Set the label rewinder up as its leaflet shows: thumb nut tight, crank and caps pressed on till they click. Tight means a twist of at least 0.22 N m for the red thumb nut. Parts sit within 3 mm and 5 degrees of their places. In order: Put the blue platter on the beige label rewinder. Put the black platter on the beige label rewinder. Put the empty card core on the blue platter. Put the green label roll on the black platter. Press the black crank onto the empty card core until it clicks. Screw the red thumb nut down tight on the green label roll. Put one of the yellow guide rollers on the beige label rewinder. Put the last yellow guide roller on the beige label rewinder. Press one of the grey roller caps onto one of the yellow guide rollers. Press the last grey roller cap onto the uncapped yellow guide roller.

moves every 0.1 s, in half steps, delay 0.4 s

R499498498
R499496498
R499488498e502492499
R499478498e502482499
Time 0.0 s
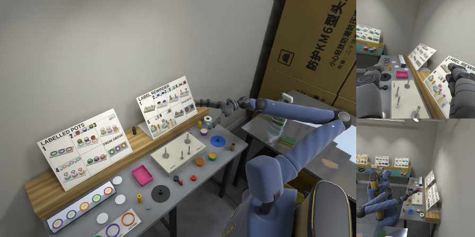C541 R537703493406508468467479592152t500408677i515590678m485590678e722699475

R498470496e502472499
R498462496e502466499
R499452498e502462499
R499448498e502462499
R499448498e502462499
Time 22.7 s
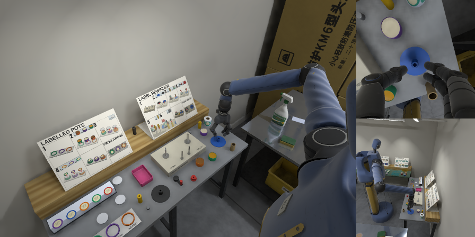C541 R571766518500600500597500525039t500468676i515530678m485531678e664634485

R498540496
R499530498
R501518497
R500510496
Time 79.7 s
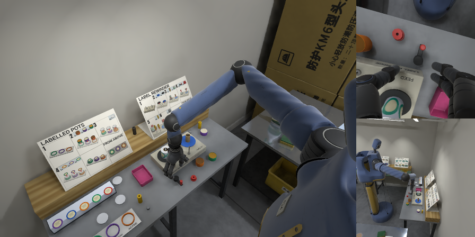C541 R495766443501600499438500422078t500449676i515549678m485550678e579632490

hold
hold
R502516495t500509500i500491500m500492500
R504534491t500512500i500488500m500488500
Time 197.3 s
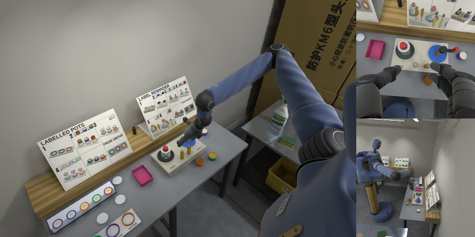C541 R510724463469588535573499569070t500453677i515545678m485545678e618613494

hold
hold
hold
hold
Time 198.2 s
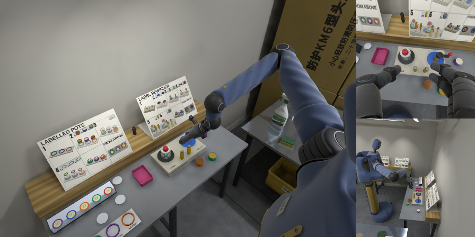C541 R512718462460582541572500569070t500453677i515545678m485546678e623613494

hold
hold
hold
hold
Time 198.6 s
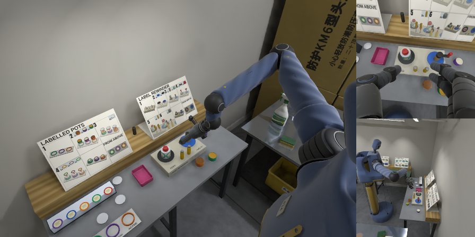C541 R512718462460582541572500569070t500453677i515545678m485546678e623613494

hold
hold
hold
hold
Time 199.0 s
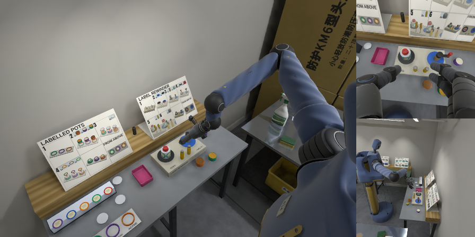C541 R512718462460582541572500569070t500453677i515545678m485546678e623613494

done
